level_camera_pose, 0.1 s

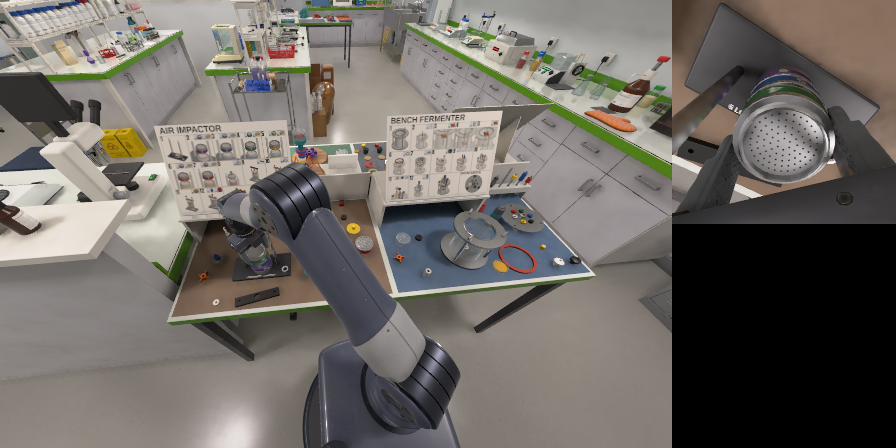R -273 648 432, 0 100 0, 57 0 82, 71. Base. Head -6 49. Camera 751, 0 75 66, 100 0 0
R432662358500600500557500582071 B500500500 E500500

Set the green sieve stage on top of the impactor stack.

R432663358500600500557500582064
